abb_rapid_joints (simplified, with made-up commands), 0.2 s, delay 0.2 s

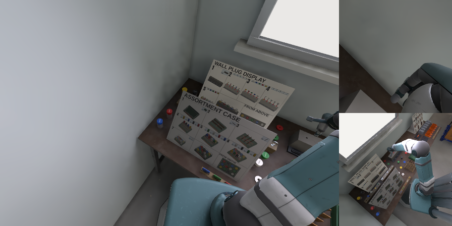R joints 44 34 102 5 -20, 498 -424 156, -10 -19 -98, 88 -48 0, 17, tips 15 24 125, 15 70 126, 7 43 74. Torso joints 648. Base. Camera 10 188 789, 56 12 -82, 21 -98 0
MoveAbsJ [44.3,34.0,102.1,5.3,-20.0], v10, fine, tool0;
g_MoveTo 17.0;
Set_thumb [14.9,24.4,124.6];
Set_index [15.1,69.6,125.6];
Set_middle [6.6,43.3,74.2];
Set_torso [648.1];
Set_base [0.0,0.0,0.0];

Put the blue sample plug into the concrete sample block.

MoveAbsJ [35.5,30.2,102.2,18.8,-39.7], v300, fine, tool0;
g_MoveTo 17.1;
Set_thumb [14.8,24.7,124.6];
Set_index [15.2,70.1,125.6];
Set_middle [6.6,43.4,74.5];
Set_base [0.2,0.0,0.0];
